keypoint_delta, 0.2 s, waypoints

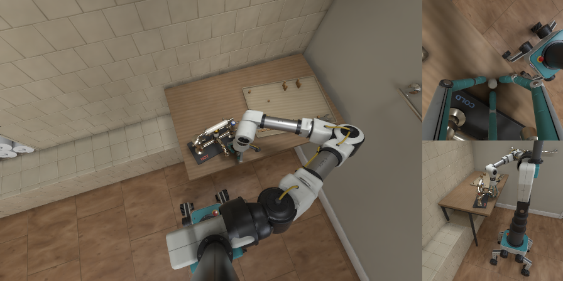R 142 1044 324, 0 100 0, -82 0 -57, 34, tips 0 -24 200, 20 11 199, -20 12 200. Base. Camera 1816, 0 93 36, 100 0 0

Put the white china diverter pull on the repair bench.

R500474500503500503495499497t500496499i504502500m496501499 B500500500
